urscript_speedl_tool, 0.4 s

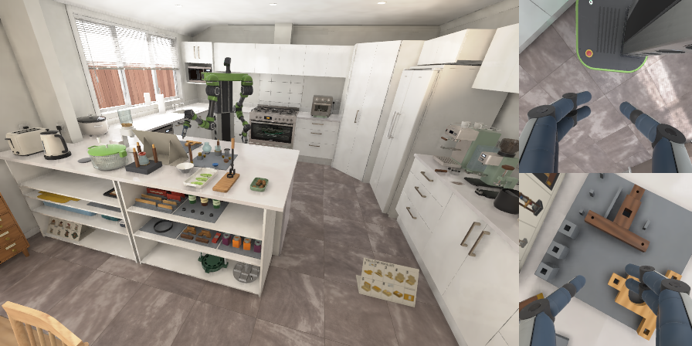R -735 643 2110, -32 94 -8, -26 -1 97, 55, tips 0 -37 145, 12 36 147, -12 35 147. L -168 913 2828, 0 100 0, -58 0 82, 40, tips 0 29 145, 12 -28 146, -12 -28 146. Base. Camera 1675, 2 44 90, 100 -4 0

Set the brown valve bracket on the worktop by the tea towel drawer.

speedl(in_tool([0.173, 0.070, 0.110, -0.12, -0.35, 0.56]), a=5) # right
rq_move(143) # right
set_thumb([0.000, 0.000, 0.000]) # right
set_index([0.000, 0.000, 0.000]) # right
set_middle([0.000, 0.000, 0.000]) # right
speedl(in_tool([0.000, 0.000, 0.000, 0.00, 0.00, 0.00]), a=5) # left
rq_move(174) # left
set_thumb([0.000, 0.000, 0.000]) # left
set_index([0.000, 0.000, 0.000]) # left
set_middle([0.000, 0.000, 0.000]) # left
set_base([0.000, 0.000, 0.000])
